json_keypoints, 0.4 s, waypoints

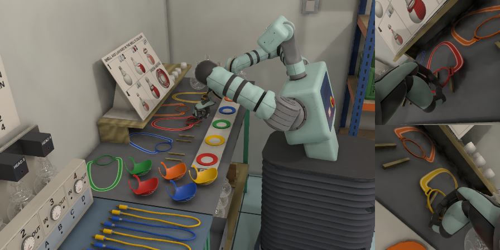R 565 -290 808, 0 0 -100, 99 11 0, 0, tips 15 32 90, 16 43 91, 6 38 53. L 531 -1 821, 10 3 -99, -83 -55 -10, 0, tips 15 -34 89, 17 -44 92, 5 -38 52. Base. Camera -48 1399 1596, 37 -80 -47, -92 -40 -5
{"right": {"points": [564.7, -289.8, 928.5, 554.9, -291.0, 808.5, 574.8, -288.8, 808.5], "thumb": [14.7, 31.9, 90.2], "index": [16.0, 43.4, 91.5], "middle": [5.6, 37.6, 53.1]}, "left": {"points": [518.3, -3.9, 940.1, 522.4, -6.2, 819.8, 538.9, 4.9, 821.8], "thumb": [15.0, -33.8, 89.1], "index": [16.6, -44.0, 92.4], "middle": [5.4, -37.7, 52.3]}, "base": [0.0, 0.0, 0.000]}

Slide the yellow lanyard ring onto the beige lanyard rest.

{"right": {"points": [564.7, -289.8, 928.6, 554.8, -291.1, 808.6, 574.8, -288.8, 808.6], "thumb": [15.6, 37.6, 87.0], "index": [16.9, 38.4, 88.3], "middle": [5.6, 37.7, 53.1]}, "left": {"points": [522.7, -5.3, 933.0, 520.2, -8.3, 812.6, 537.6, 2.5, 813.7], "thumb": [16.2, -38.7, 86.3], "index": [17.5, -37.5, 87.9]}, "base": [0.1, -0.1, 0.000]}
